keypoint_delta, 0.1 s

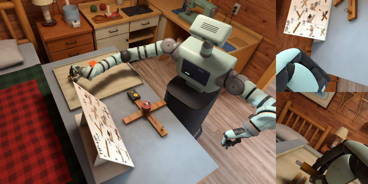R -386 855 918, -50 85 18, -50 -45 73, 8, tips 13 25 104, 20 45 106, 5 46 105. L 432 711 353, -2 94 -34, 100 0 -6, 0, tips 18 -37 68, 15 -40 105, 5 -37 63. Base. Camera 913, 5 74 67, 100 -7 0

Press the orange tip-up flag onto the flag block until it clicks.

R513485486500496515505502501t501511497i498493498m500496498 L500500500t500500500i499500500m500500500 B500500500
